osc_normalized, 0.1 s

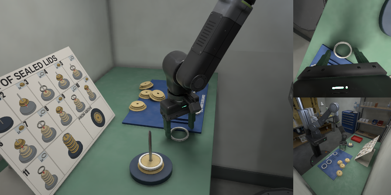R 514 152 787, 0 -15 -99, 70 70 -10, 76. Base. Camera 386 800 1226, 31 -84 -44, -94 -33 -4

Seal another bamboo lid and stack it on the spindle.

[0.003, -0.001, -0.010, 0.000, 0.000, 0.000, -0.38, 0.000, 0.000, 0.000]
